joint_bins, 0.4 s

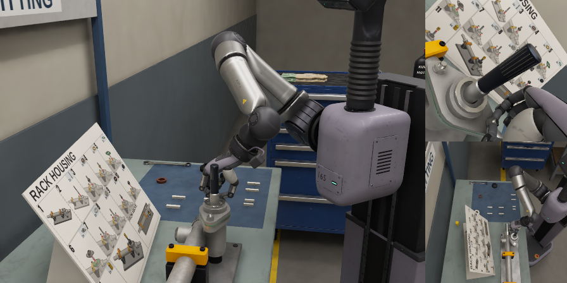R joints 140 28 60 132 -87 -85 131, 386 -55 137, 0 1 -100, 78 -62 -1, 0, tips 14 29 89, 16 46 91, 6 37 57, -9 34 51. Torso joints 734. Base. Camera 782 759 572, -41 -86 -31, -90 43 -1

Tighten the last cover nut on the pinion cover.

120 102 126 93 174 102 190 0 128 129 128 128 127 128 128 128 126 128 129 126 128 128 128 128
